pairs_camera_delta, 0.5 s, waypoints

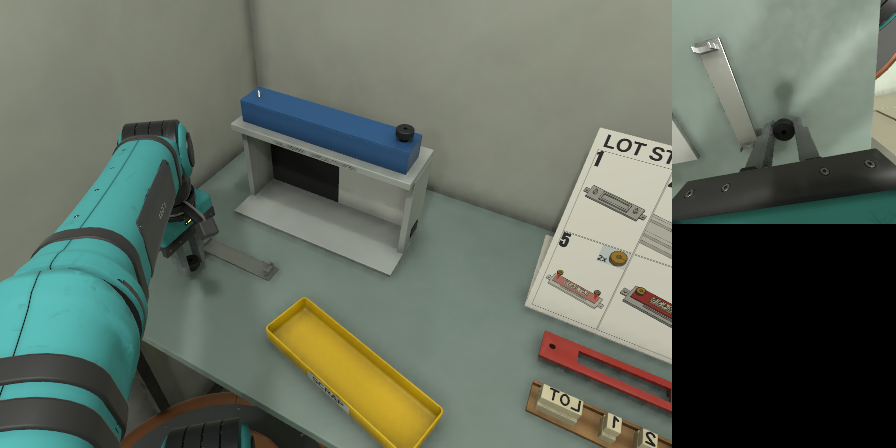R -246 64 781, -1 72 69, -48 61 -64, 27. Camera 627, 2 -72 -69

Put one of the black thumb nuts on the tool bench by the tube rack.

position x=+0 y=+4 z=+4 grip=-10
